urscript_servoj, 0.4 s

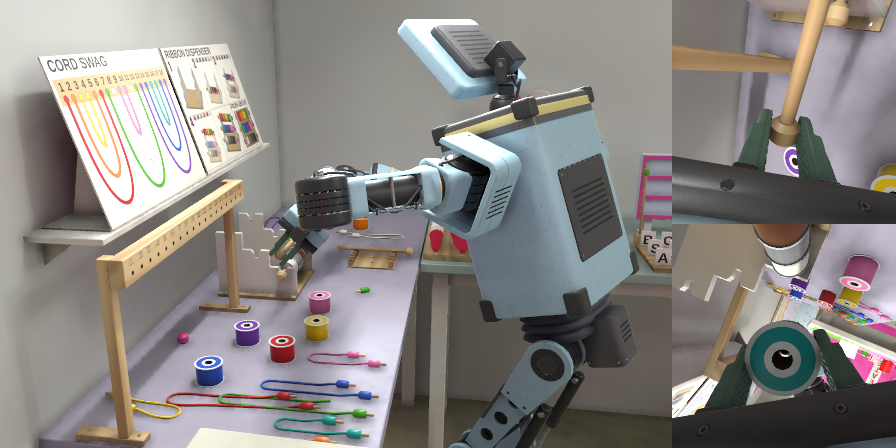R joints 81 -7 -46 48 -79 70 70, 548 177 184, -22 91 -34, -72 -39 -57, 57. L joints 128 80 -121 137 -141 77 5, 445 398 166, 61 29 -74, -65 -35 -67, 24. Torso joints 457. Base. Camera -644 1406 685, 64 -71 -29, -75 -66 -2
servoj([1.4089, -0.1240, -0.8004, 0.8339, -1.3718, 1.2294, 1.2182]) # right
rq_move(124) # right
servoj([2.2346, 1.3888, -2.1146, 2.3921, -2.4633, 1.3387, 0.0869]) # left
rq_move(199) # left
set_torso([0.457])
set_base([0.000, 0.000, 0.0000])

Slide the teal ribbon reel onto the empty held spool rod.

servoj([1.4007, -0.2033, -0.8386, 0.8180, -1.3999, 1.1554, 1.2440]) # right
rq_move(147) # right
rq_move(255) # left
set_base([0.000, 0.000, 0.0001])
